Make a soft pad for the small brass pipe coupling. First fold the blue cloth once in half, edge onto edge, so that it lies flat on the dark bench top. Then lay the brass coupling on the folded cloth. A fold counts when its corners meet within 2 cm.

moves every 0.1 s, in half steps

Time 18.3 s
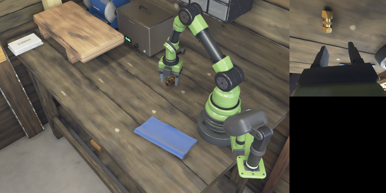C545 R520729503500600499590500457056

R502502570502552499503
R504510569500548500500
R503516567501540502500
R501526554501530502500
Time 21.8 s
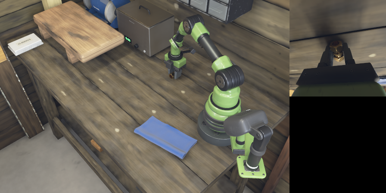C545 R527744530500600500567500426030

R498444489500492500500
R496424472500484500500
R492422450500478500500
R488442422500468500500
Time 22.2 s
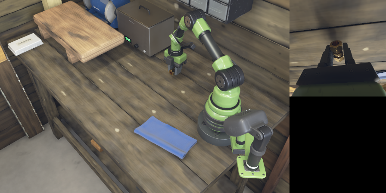C545 R527735527500600500572500430030

R484462401500460500500
R482482383500454500500
R480492373500450500500
R480496365497448499500
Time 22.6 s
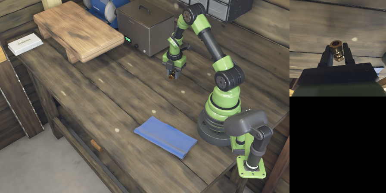C545 R525730513500600501583501445030

R479498364497448499500
R481498363497448499500
R482500364498450501500
R482500364498450501500
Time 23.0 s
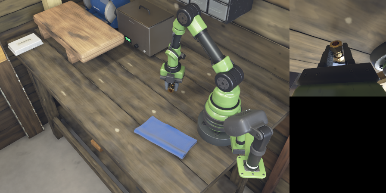C545 R521730493500600501595500470030

R480500365498450501500
R479498364499448498500
R479498364499448498500
R479498364499448498500
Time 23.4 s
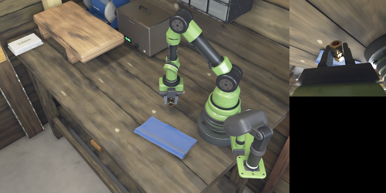C545 R518730469500600500600500499030

R477496365500448500500
R478496369500448500500
R477500375500450500500
R477512391498458501500
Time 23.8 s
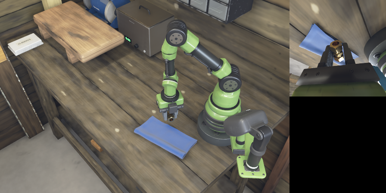C545 R516731449500600501596500526030

R480528410498466501500
R485546436497476499500
R488558460497482499500
R494556480
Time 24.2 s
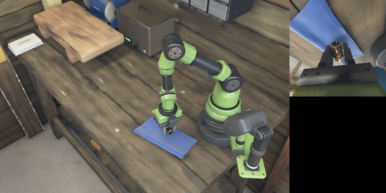C545 R513736438500600500591500541030

R499546491
R501528497
hold
hold
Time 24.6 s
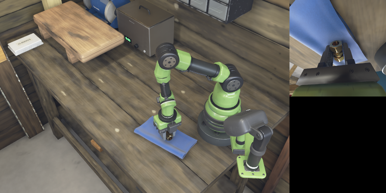C545 R513742437500600500590500543030

hold
hold
R500500500500500500516
hold
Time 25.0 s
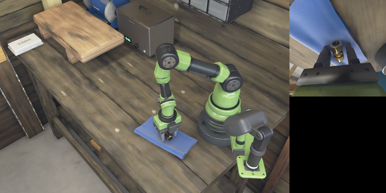C545 R513742437500600500590500543046

hold
hold
R500486500
R499460498
R499426498
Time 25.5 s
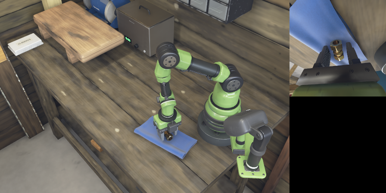C545 R513740436500600499590500543046

R500396500
R500384500
R502388499500500500500
R502412499
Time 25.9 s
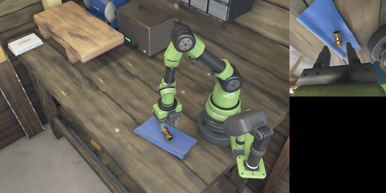C545 R513724436500600500590500543046

R503444501
hold
hold
hold
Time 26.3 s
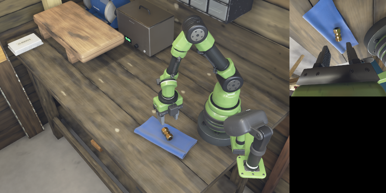C545 R513717436500600500590500543046

hold
hold
hold
hold
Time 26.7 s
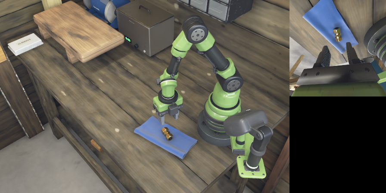C545 R513717436500600500590500543046

hold
hold
hold
hold
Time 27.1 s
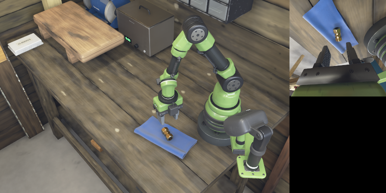C545 R513717436500600500590500543046

done
